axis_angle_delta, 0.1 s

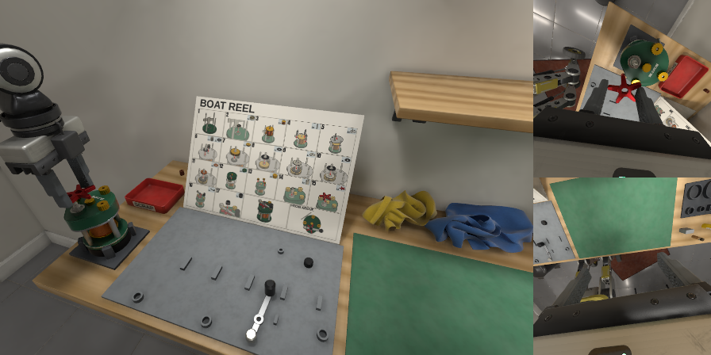R 370 -330 362, 0 0 -100, 0 -100 0, 110. L 404 439 190, 0 -1 -100, 99 13 0, 46. Base. Head 13 36. Camera 125 20 482, 79 18 -58, 23 -97 0

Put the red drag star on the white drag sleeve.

right position: 0.0 0.0 0.0
left position: 0.6 3.0 0.3; rotation: 0.07 0.02 1.00 6.5; gripper: 3.6
base: 0.0 0.0 0.0
